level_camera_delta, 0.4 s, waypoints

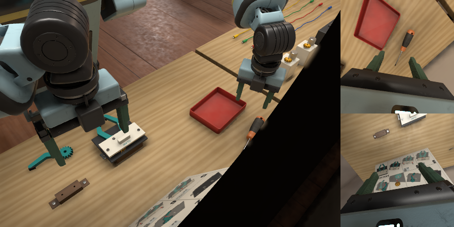R -127 372 275, 0 100 0, 80 0 60, 110. L 249 531 546, 3 100 6, 91 0 -41, 68. Base. Camera 688, 1 74 68, 100 -2 0

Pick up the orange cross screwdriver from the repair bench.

R500500500 L525589480501517500491
